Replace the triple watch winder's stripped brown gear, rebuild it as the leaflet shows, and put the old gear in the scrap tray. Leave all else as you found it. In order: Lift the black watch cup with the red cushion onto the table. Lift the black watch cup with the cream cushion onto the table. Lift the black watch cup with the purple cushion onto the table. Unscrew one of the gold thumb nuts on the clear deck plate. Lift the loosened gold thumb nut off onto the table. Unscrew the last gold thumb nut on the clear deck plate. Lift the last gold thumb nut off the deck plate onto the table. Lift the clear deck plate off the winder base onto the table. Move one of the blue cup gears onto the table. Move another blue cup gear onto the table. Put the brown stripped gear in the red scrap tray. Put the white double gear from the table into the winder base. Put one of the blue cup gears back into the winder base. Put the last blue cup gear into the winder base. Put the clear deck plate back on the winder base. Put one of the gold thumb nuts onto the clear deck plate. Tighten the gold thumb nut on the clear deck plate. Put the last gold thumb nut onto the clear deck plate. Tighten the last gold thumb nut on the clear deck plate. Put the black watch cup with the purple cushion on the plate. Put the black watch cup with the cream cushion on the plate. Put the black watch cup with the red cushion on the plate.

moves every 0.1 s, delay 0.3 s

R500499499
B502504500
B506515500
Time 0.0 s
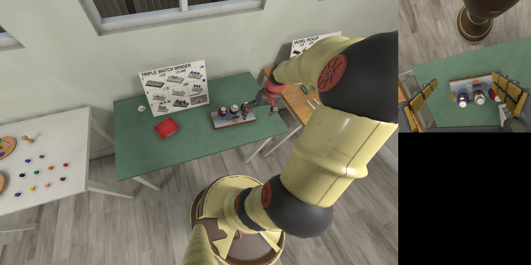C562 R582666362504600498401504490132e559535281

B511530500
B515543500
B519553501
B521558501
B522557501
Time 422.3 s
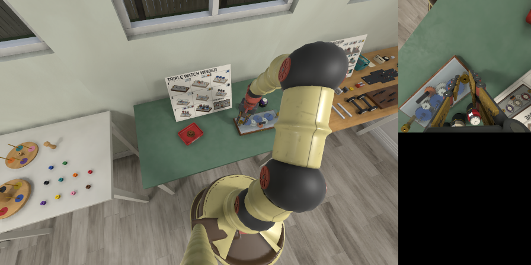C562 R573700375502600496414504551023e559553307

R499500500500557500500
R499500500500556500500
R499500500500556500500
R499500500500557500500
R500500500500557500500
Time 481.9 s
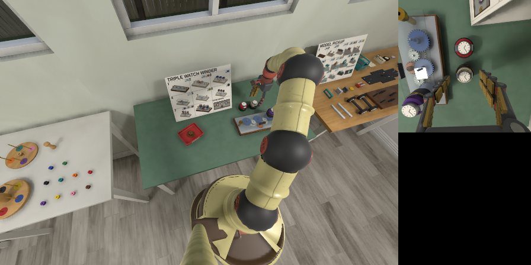C562 R603699416499600496476504597080e575576332

R499517498
R500515498
R501511499
R501509499
R500506499
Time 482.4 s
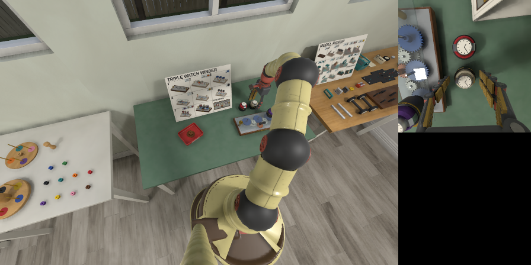C562 R603708416499600495476504597080e576580334

R498503499
hold
hold
hold
R500498499500500500472
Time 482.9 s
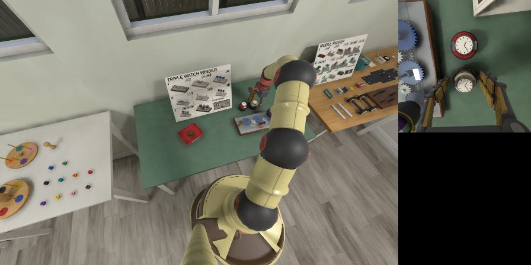C562 R603712416499600496476504597080e576583335

hold
hold
R499498499
hold
hold
hold
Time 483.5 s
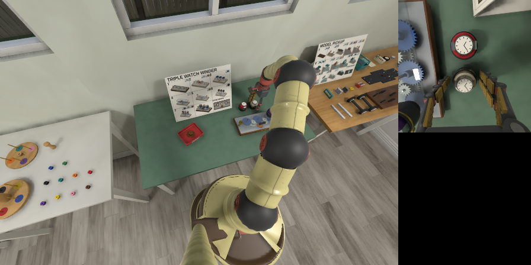C562 R603712416498600496476504597080e577583335

hold
hold
hold
R499498499501500500492
hold
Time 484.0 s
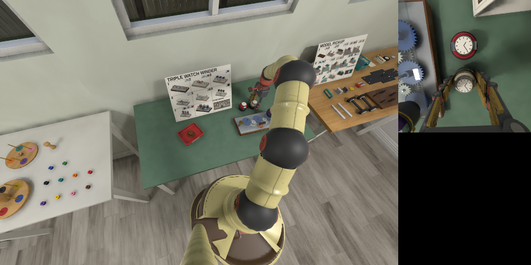C562 R603712416499600496476504597057e577583335

hold
hold
hold
hold
R499495499500500500504
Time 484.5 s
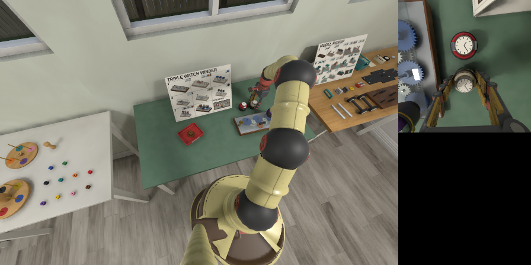C562 R603712416498600496476503597057e576583335

R498491499
R498485499
R498479498
R498471499
R498465500
R499462500
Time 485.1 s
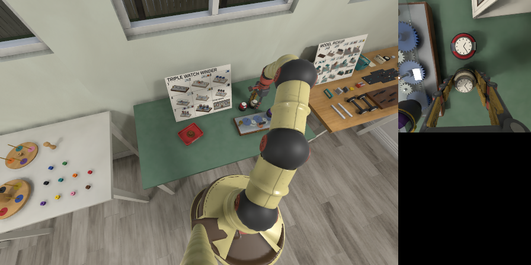C563 R603710416498600496476503597057e576581334

R499465496
R501472488
R501480479
R501489470
R501494467
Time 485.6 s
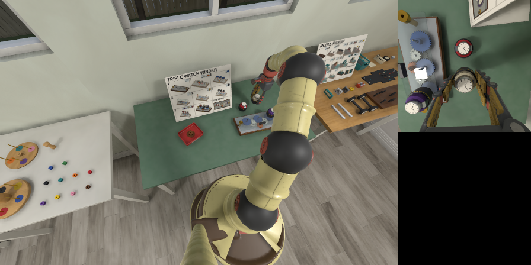C562 R603695416499600496476503597057e575573330

R500498463
R500498463
R500498465
R501499469
R500501474
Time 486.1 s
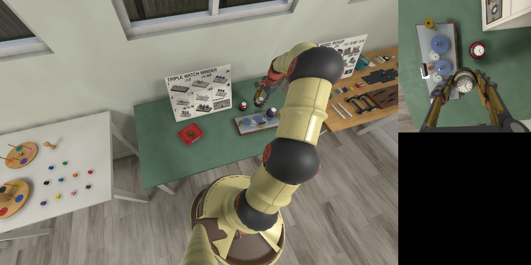C562 R604690403498600497476503597057e574563320

R500503478
R499503482
R498503485
R498502490
R499501494
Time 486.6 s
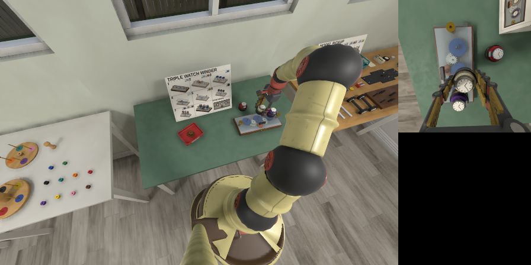C562 R604691389498600496475503597057e574558313

hold
hold
R499498499
hold
hold
